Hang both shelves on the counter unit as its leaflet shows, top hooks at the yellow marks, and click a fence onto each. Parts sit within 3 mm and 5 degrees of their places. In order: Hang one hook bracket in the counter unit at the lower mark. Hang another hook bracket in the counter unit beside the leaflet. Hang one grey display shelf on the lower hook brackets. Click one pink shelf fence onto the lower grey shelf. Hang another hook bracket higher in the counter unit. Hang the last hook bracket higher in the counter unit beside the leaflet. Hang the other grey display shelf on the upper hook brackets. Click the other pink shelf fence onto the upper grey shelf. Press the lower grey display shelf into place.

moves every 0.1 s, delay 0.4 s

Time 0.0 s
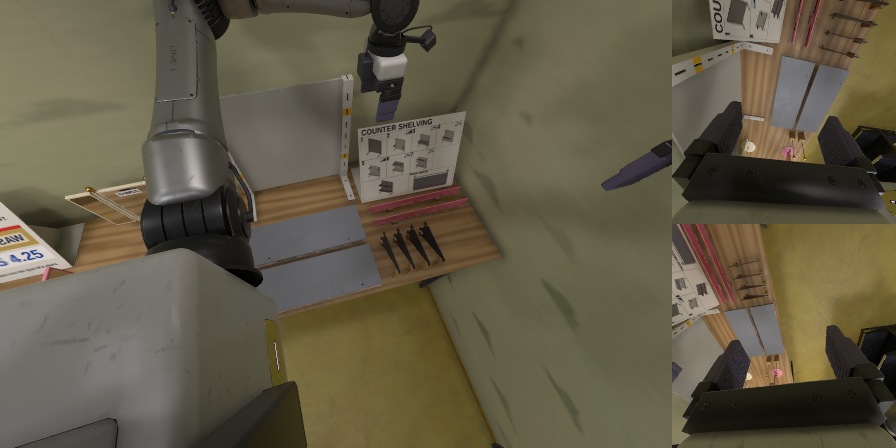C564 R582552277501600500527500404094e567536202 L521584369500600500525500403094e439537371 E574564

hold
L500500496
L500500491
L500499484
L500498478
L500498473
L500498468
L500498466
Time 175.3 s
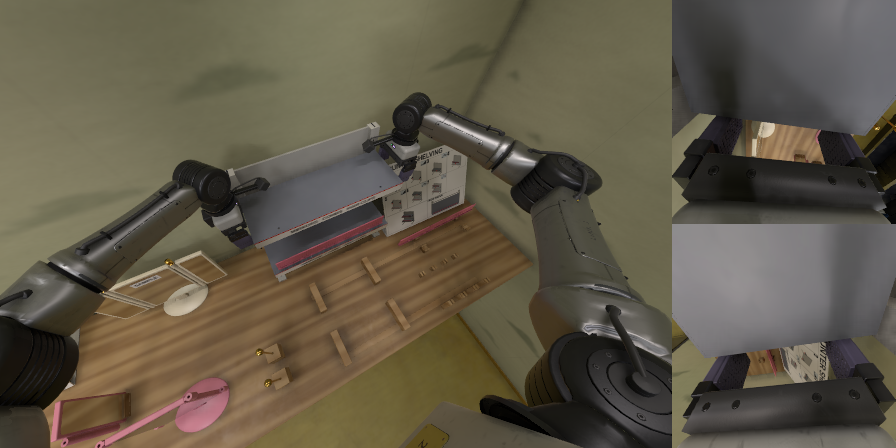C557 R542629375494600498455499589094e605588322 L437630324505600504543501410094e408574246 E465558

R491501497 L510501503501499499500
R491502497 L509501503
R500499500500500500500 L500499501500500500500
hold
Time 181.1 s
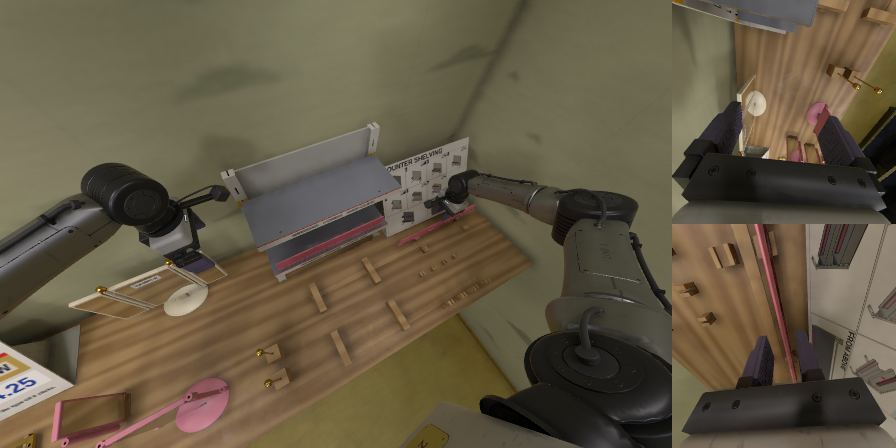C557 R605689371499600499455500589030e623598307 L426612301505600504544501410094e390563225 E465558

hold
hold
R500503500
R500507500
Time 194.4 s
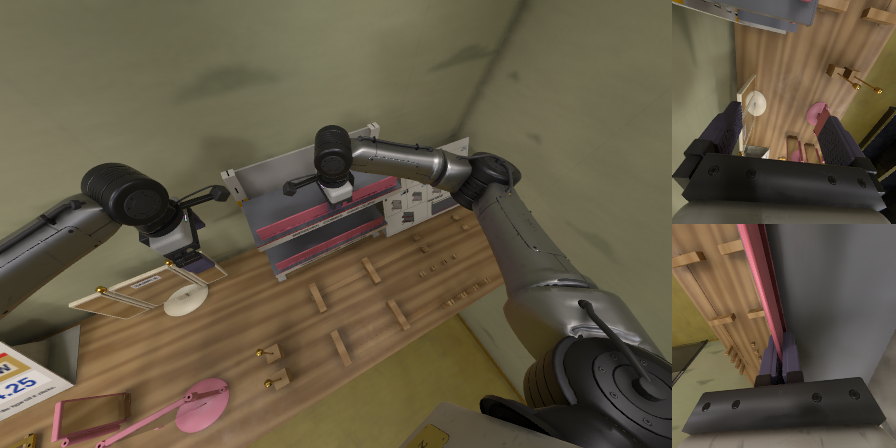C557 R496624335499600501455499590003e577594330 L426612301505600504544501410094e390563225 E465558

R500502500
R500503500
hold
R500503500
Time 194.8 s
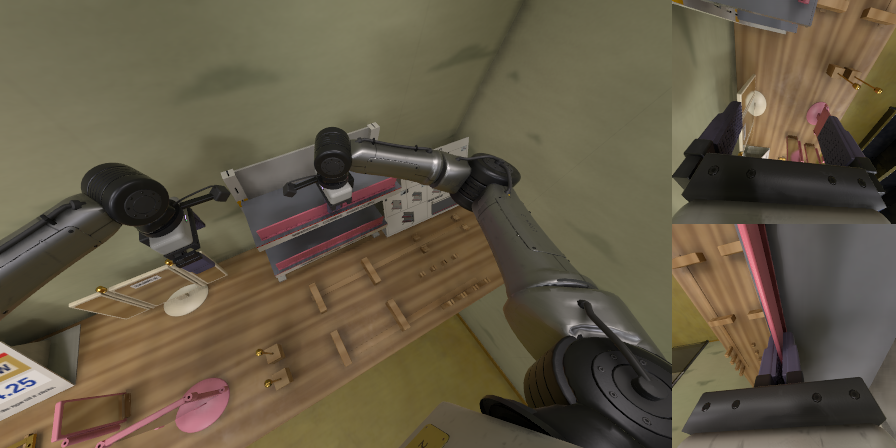C557 R496625336499600500456499590003e577594330 L426612301505600504544501410094e390563225 E465558

R500504500
hold
R500505500
R500506500
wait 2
R500505500
R501504500
R501503500
R501501500
hold
R500500499501500499500
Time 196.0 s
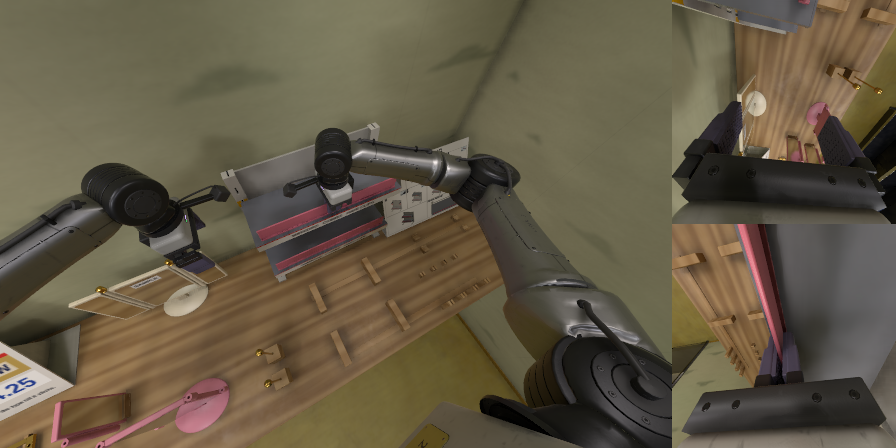C557 R496625335498600501456499590003e577595329 L426612301505600504544501410094e390563225 E465558

R500499499
R500498500
hold
hold
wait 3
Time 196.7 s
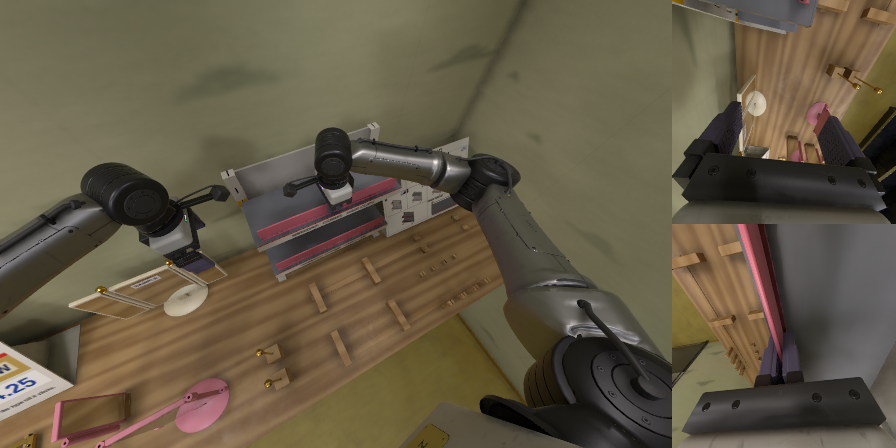C557 R496625335498600500455499589003e577595329 L426612301505600504544501410094e390563225 E465558

hold
hold
R500499500
R500500500501499499527
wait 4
R501500500500500500500
hold
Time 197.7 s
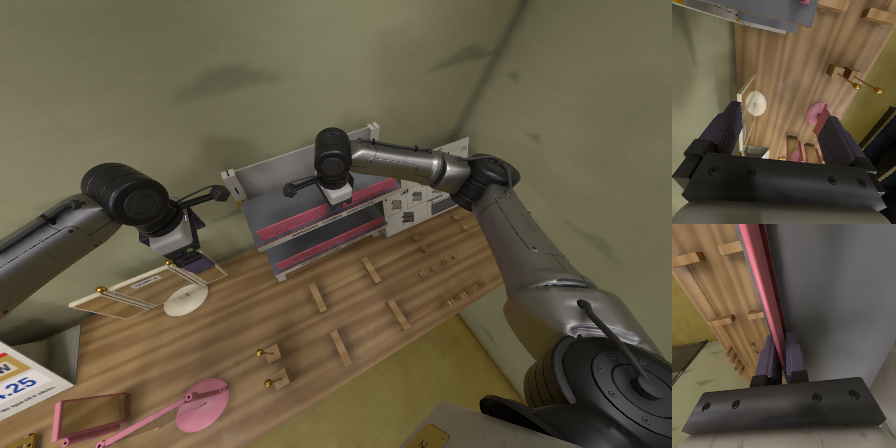C557 R496625335499600501455499589023e577595330 L426612301505600504544501410094e390563225 E465558

hold
hold
R500495500 L501500497
R500488500 L502499494
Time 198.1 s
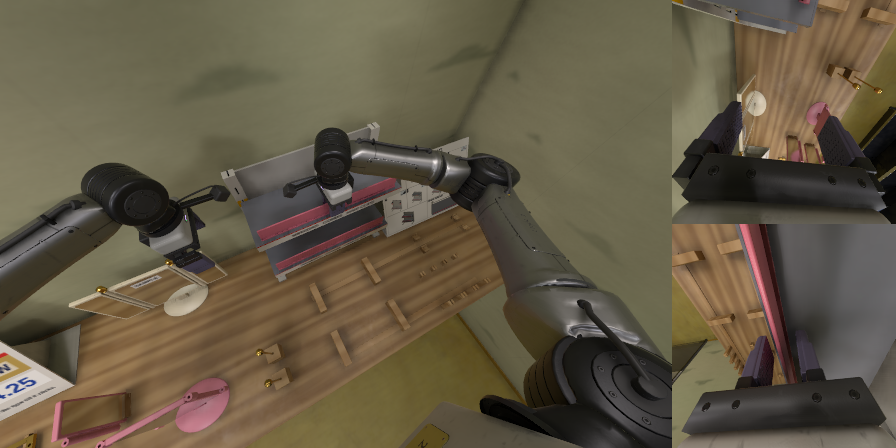C557 R496625335499600501455499589030e577594330 L426612301505600504544501410094e390563225 E465558

R499481500e499485503 L502499491
R499476500500500500540e500477504 L502500488
R502473500500500500540e503474504 L503500486
R507475498500500500540e507475503 L504499484
R516482495500500500540 L504498484
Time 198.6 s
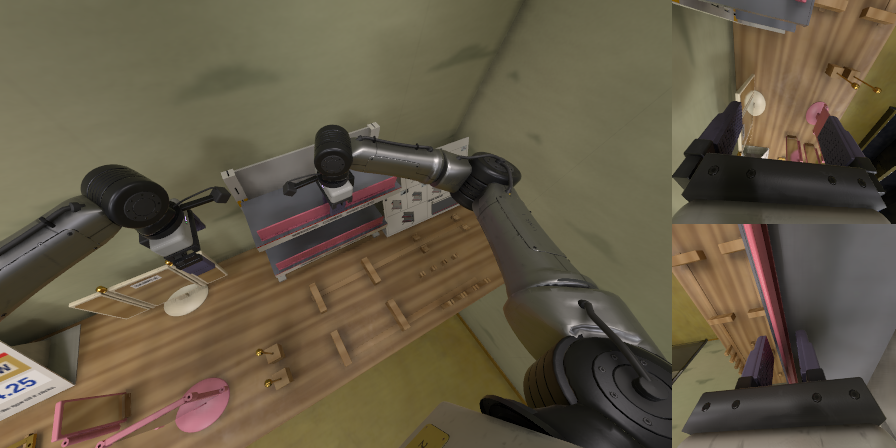C557 R496622335499600501455499589030e577591330 L427612299505600504544501410094e389562224 E465558

R524491494500500500540 L504498484
R528498493499500500540 L505498484
R530501493499500500540 L504499483
R532501493500500500500 L504499483
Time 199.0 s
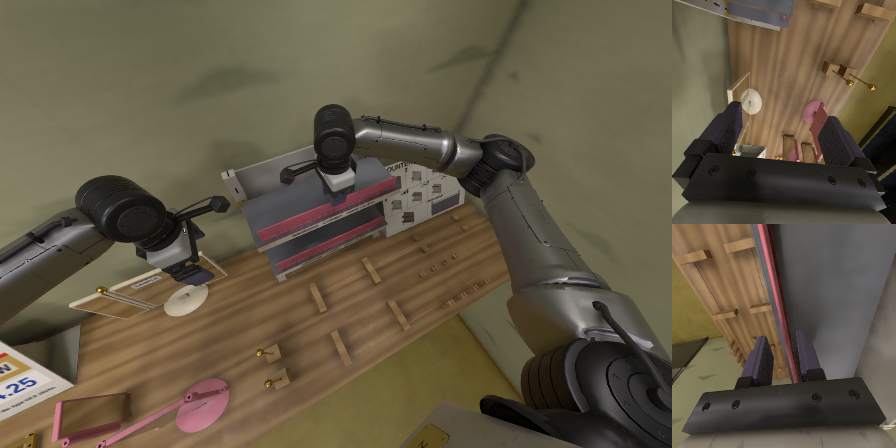C557 R498611335499600502455498589040e580582331 L428612293505600504544502410094e386563219 E465558

R533501493 L504499483e495495490
R532502494 L505499483
R531501494 L504499484
R531502492 L504499484
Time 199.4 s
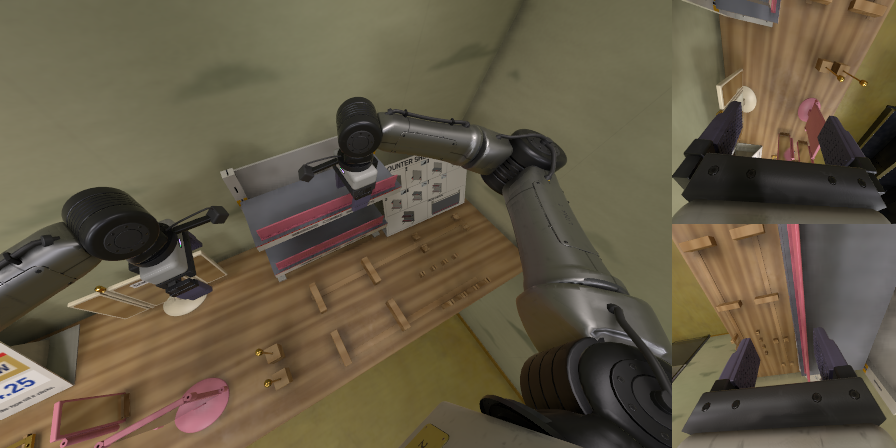C557 R513609331498600501455498589070e593581328 L430610285505600504544502410094e384561215 E465558

R533501492 L504498484
R532501492 L504499484
R531500492 L504500484
R528500493 L504499485
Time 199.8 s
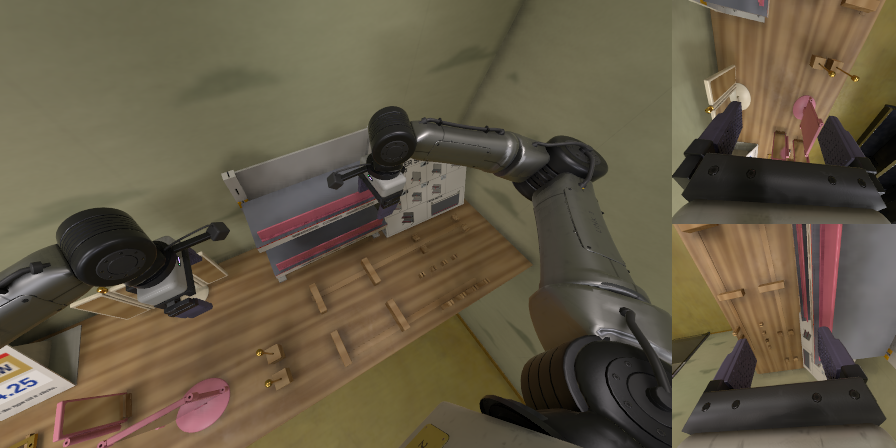C557 R525611329498600501455498589086e607580322 L432611279505600504544502410094e382561210 E465558

R526501495 L503499487
R521501496 L502499490
R515500497 L502500492
R507500499
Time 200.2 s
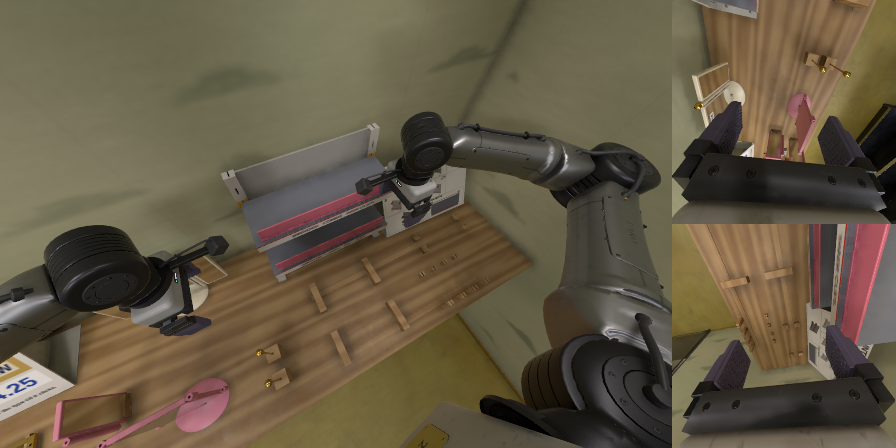C557 R538611325499600501455498589094e620578313 L434611272505600504544502410094e380561206 E465558

R502500500
hold
hold
hold
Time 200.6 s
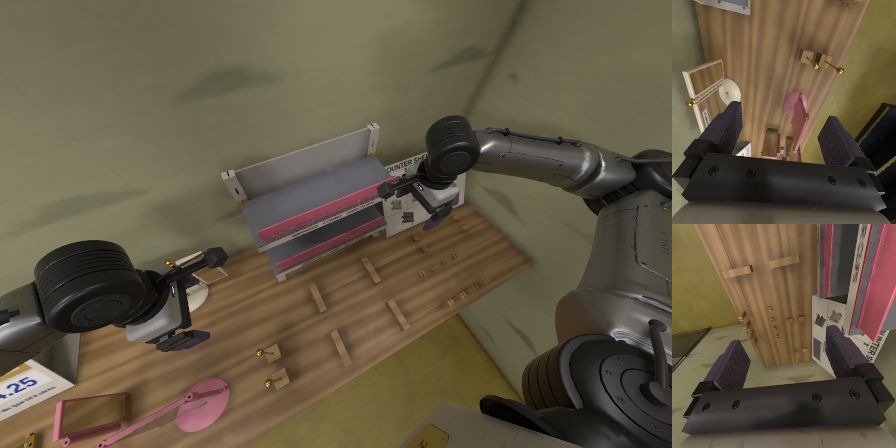C557 R546612324499600501455498589094e627576308 L435610268505600504544502410094e379561204 E465558

R496505499501500500500
R492511497502500501500
R488517495503500502500
R485522495505500503500
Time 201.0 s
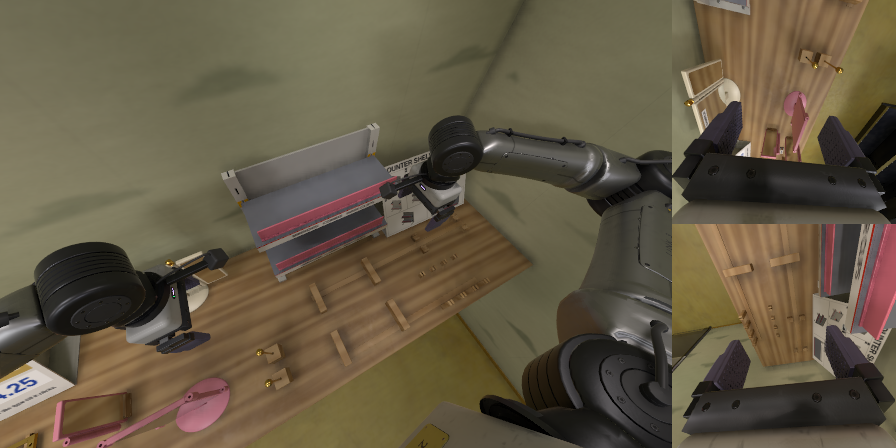C557 R546612324499600501455498589094e627576308 L435610268505600504544501410094e379561204 E465558

R481526494506500503500
R479529493506500503500
R478529493506500503500
R479529493506500503500
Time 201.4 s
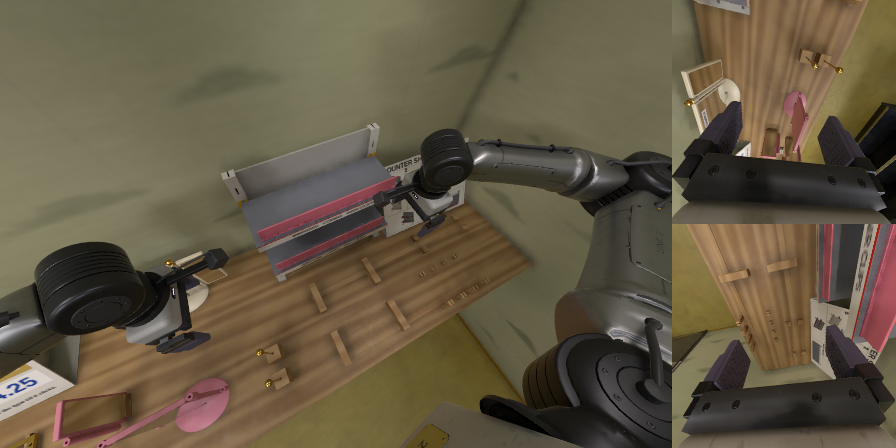C557 R541620322496600507455492589094e624578310 L435610268505600504544501410094e379561204 E465558

R479530493506500504500
R480531493506500504500
R480531493506500503500
R480530494506500503500e480519508
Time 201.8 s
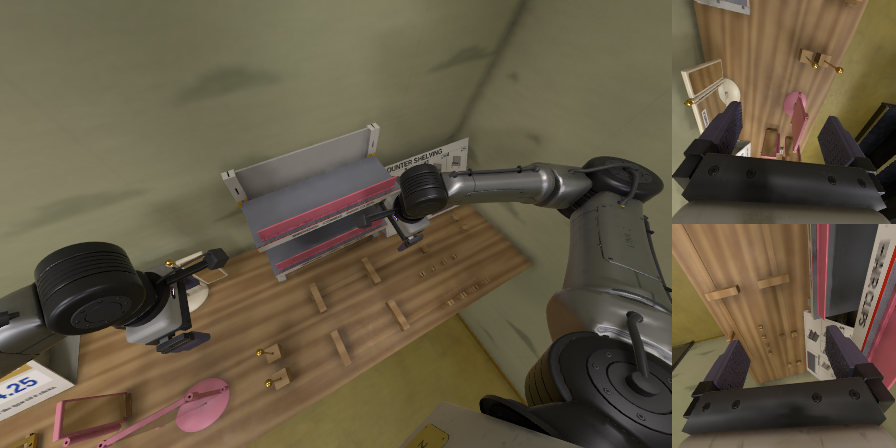C557 R532631319492599515455483588094e618585315 L435610268505600504544501410094e379561204 E465558

R479530494506499503500
R478529493506499503500
R478529492506500504500
R478530492506500504500
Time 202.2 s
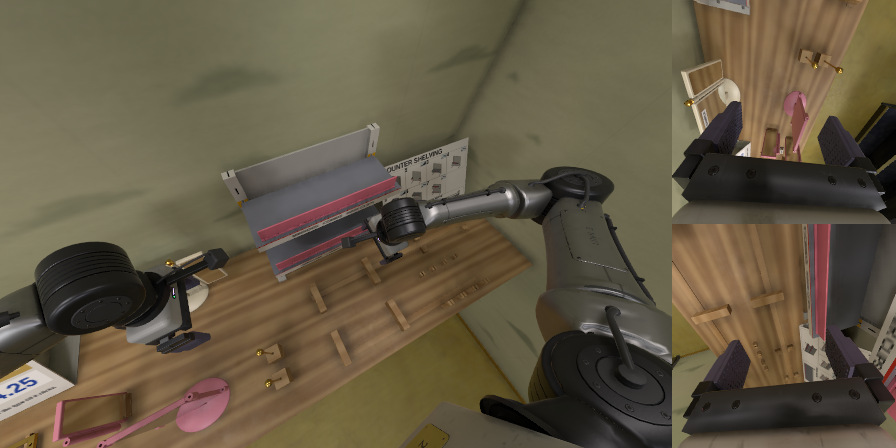C557 R523645316487596524457473586094e610594318 L435610268505600504544501410094e379561204 E465558

R479529492506500503500
R479529493506500503500
R480528493506500503500
R480528493506500503500
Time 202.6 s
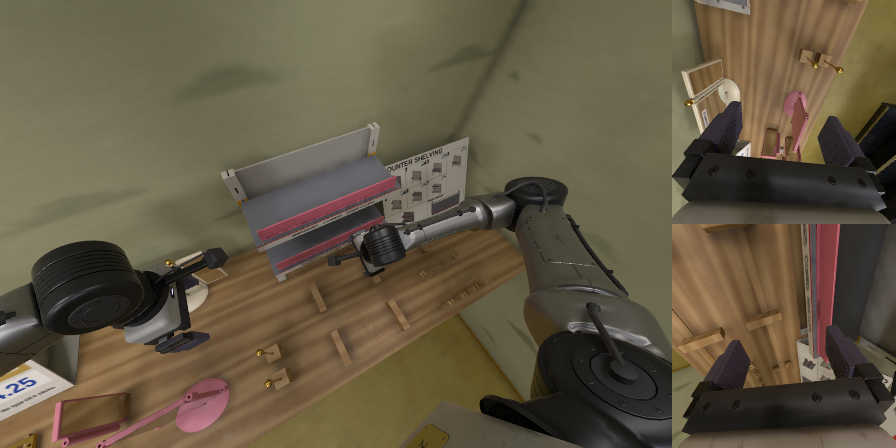C557 R514657313482593532458463583094e601604320 L435610268505600504544501410094e379561204 E465558

R481529493507500504500e479522495
R481531493507500504500
R480530493506500503500
R479528495505500503500
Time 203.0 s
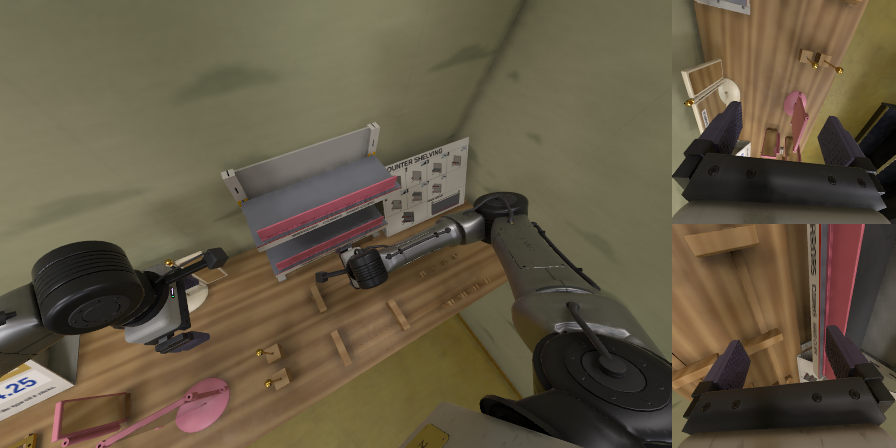C557 R504672310478588542460453578094e591615318 L435610268505600504544501410094e379561204 E465558

R482524502504500502500
R486518510
R491512514501500501500
R493508513
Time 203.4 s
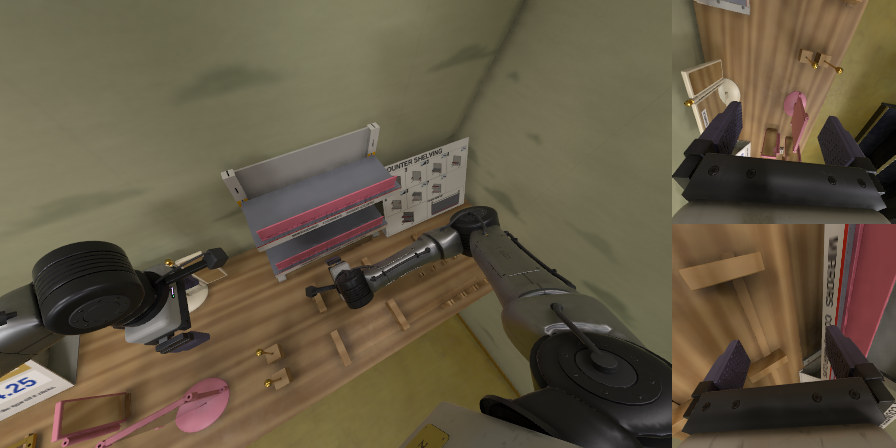C557 R496683308474583549462445574094e582625315 L435610268505600504544501410094e379561204 E465558

R497504507
R499501502
hold
hold
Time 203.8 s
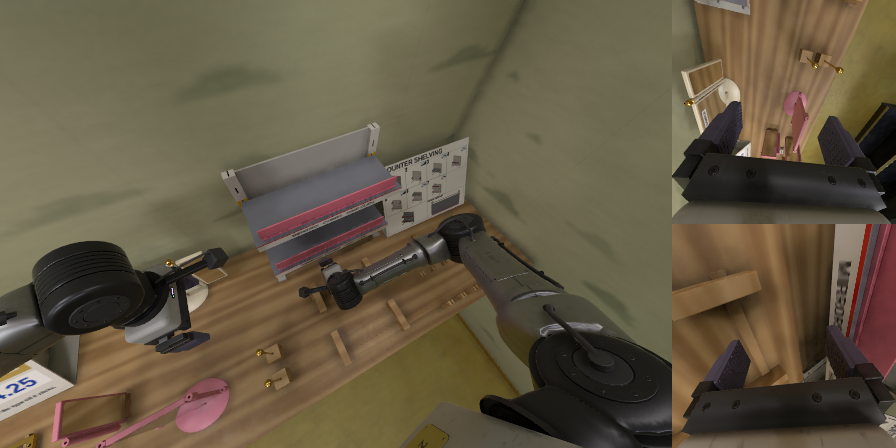C557 R491689312473582551463443573094e578627314 L435610268505600504544501410094e379561204 E465558

hold
R500500501
R500500503
R500500504
R500500504
R499500503
R499500502
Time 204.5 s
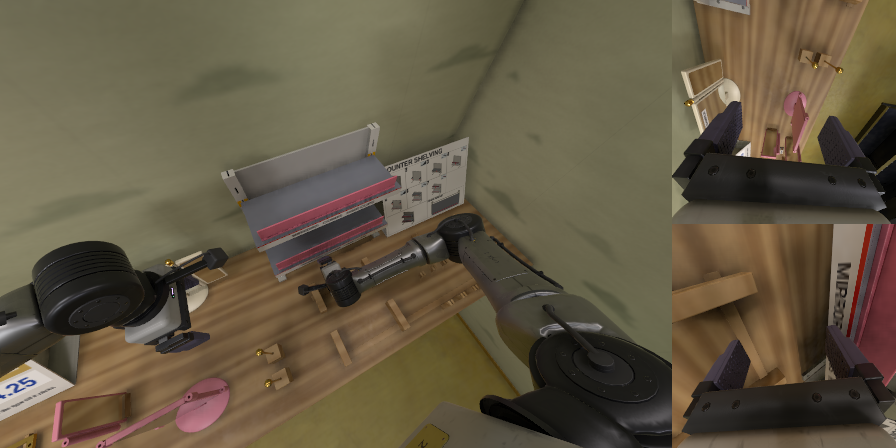C557 R491690314473582551463443573094e578627314 L435610268505600504544501410094e379561204 E465558

R499500502
R500500502
hold
R500500501
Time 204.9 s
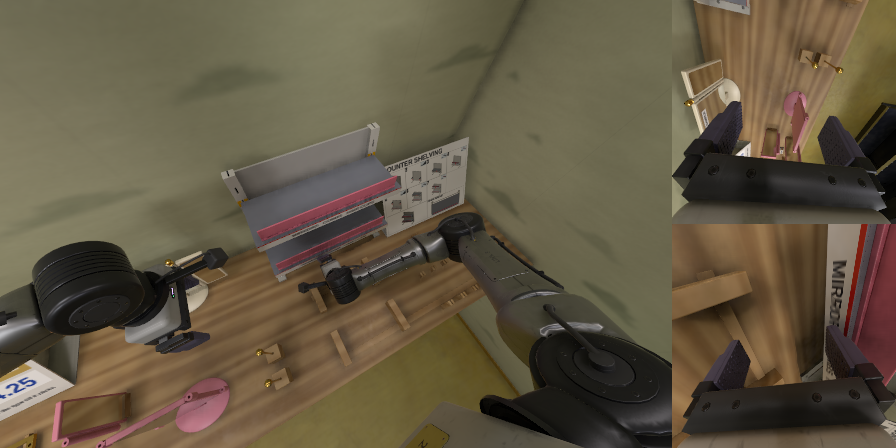C557 R491690315473582551463443573094e578627315 L435610268505600504544501410094e379561204 E465558

R500500502
hold
R500500502
R500500502
R500500502
R500500502
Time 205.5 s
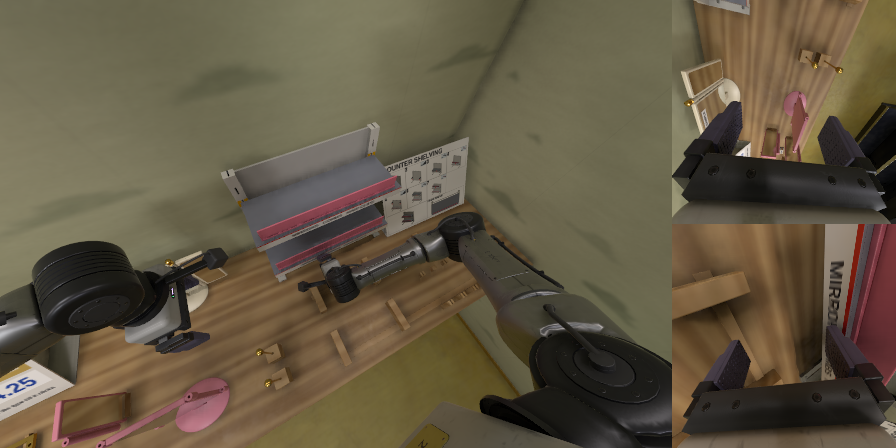C557 R491690316473582551463443573093e578627315 L435610268505600504544501410094e379561204 E465558

hold
R500500502
R499500503
hold
R499500503
R499500504
hold
R500500501500500500500
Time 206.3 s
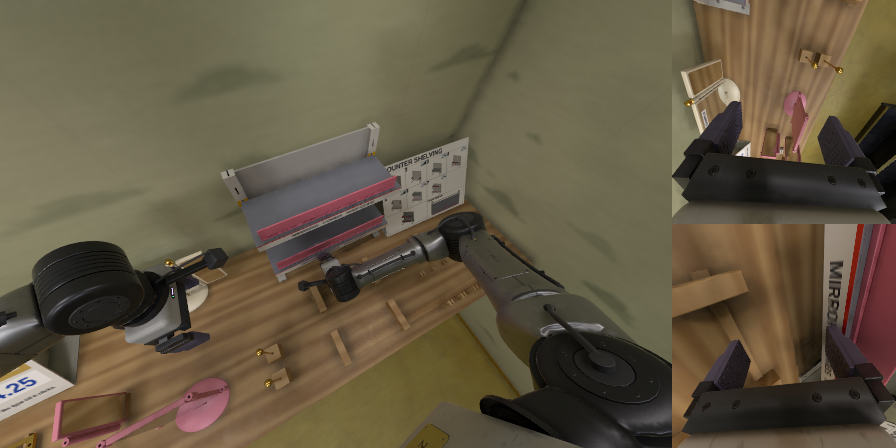C557 R491690316473582551463443573093e578626315 L435610268505600504544501410094e379561204 E465558

hold
hold
hold
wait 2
R502499497
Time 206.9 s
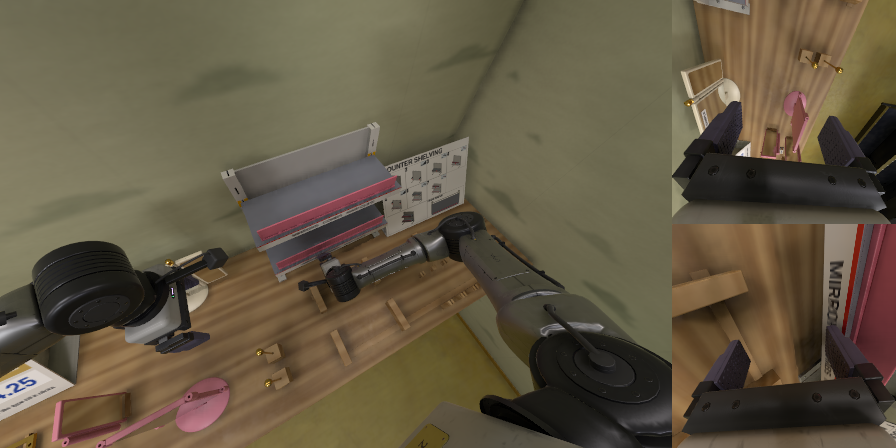C557 R491690316473582551463442573093e578626315 L435610268505600504544501410094e379561204 E465558

R505499491
R508498485
R511496482
R514491483
R518488486
R522485489
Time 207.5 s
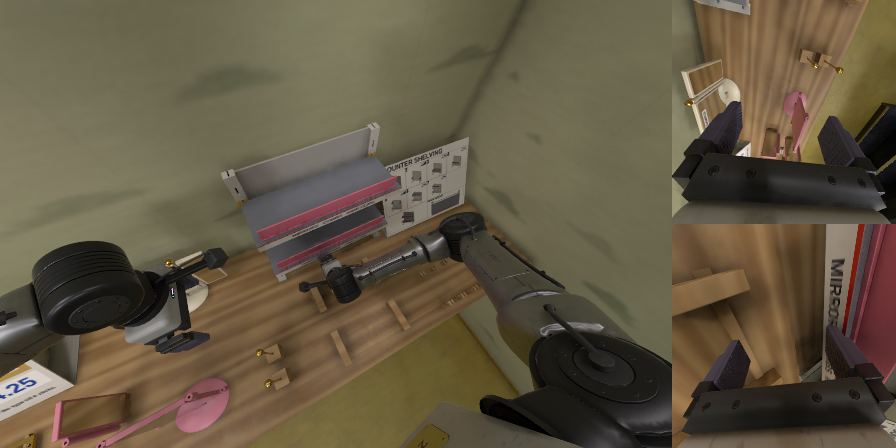C557 R492689314473582551463442573094e580627314 L435610268505600504544501410094e379561204 E465558

R523484491
R523483492
R523483492
R523483492
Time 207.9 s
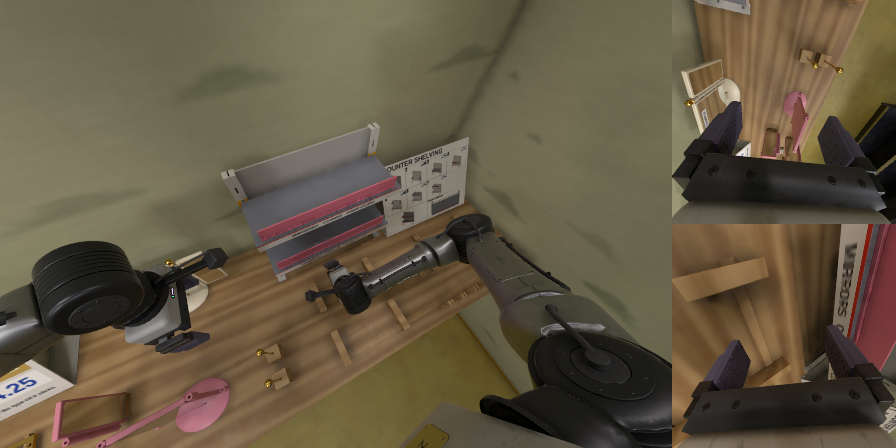C557 R499685307473582551463443573094e586626313 L435610268505600504544501410094e379561204 E465558

R523484492e519486501
R521485493
R518487494
R513490495
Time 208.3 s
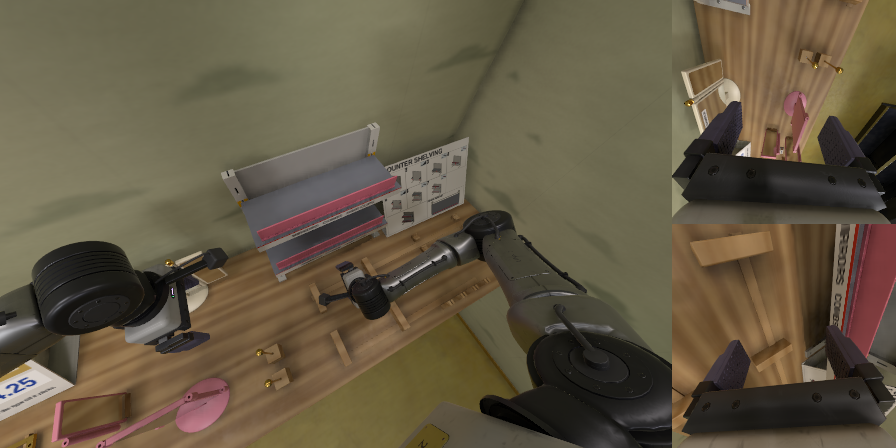C557 R509677303473582551463443573094e596621313 L435610268505600504544501410094e379561204 E465558

R509493496
R505496498
hold
hold
